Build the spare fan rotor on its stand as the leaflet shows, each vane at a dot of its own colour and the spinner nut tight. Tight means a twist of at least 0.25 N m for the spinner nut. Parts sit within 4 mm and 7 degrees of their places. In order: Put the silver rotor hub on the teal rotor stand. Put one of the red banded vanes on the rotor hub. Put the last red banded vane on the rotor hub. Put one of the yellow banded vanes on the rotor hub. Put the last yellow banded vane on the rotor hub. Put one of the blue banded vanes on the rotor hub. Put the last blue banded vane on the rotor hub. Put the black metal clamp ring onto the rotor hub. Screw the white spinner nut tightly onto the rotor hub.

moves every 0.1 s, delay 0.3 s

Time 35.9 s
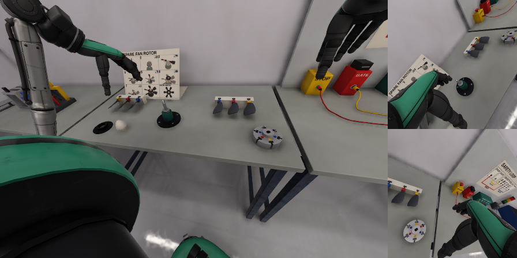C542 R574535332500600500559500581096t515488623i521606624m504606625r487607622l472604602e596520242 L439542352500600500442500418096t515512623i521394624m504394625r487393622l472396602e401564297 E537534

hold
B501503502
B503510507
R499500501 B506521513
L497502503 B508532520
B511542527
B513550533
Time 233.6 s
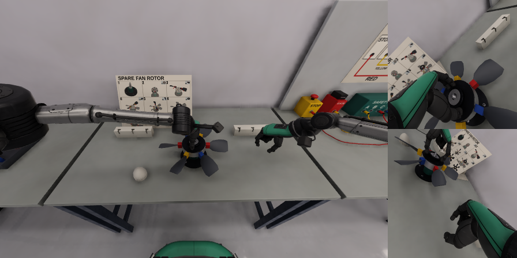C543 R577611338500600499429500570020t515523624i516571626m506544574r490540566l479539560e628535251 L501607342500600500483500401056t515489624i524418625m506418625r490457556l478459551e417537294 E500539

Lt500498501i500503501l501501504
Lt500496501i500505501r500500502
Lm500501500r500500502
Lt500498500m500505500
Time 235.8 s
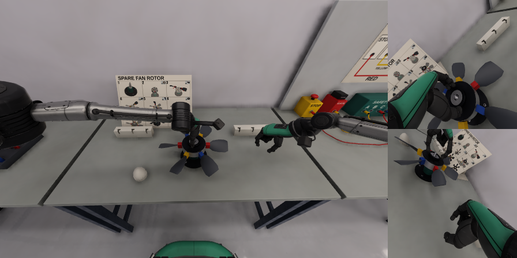C543 R577611338500600499429501570020t515523624i516571626m506544574r490540566l479539560e628535251 L501604342500600500483500401051t515485625i523420626m506418625r490459559l479460554e416535294 E500539

Lt500505500r500500502
Li500498500m500498500
hold
L498500499
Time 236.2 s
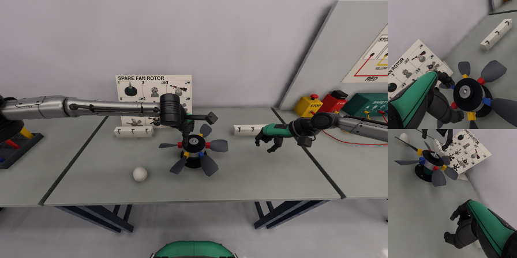C543 R577611338500600499429500570020t515523624i516571626m506544574r490540566l479539560e628535251 L495597339500600501484501401071t515496624i523410625m506410625r490460566l479461559e409533290 E500539

L492500496
L485500494
L477501491
L472502489
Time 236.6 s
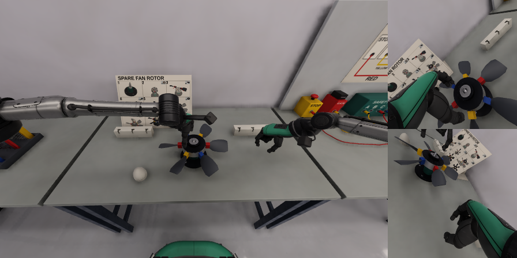C543 R577611338500600499429500570020t515523624i516571626m506544574r490540566l479539560e627535251 L494597339500600500484500401075t515498625i524408625m507408625r490460566l478461559e409533290 E500539

L470502487
L470502487
L470502487e474499475
L470502487e476497474
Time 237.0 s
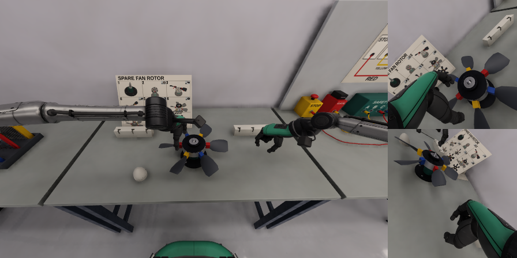C543 R577611338500600499429500570020t515523624i516571626m506544574r490540566l479539560e628535251 L486597336500600500484500401075t515498625i524408625m507408625r490460566l478461559e401534284 E500539

L470501487
L470502488
L469503487
L469503487
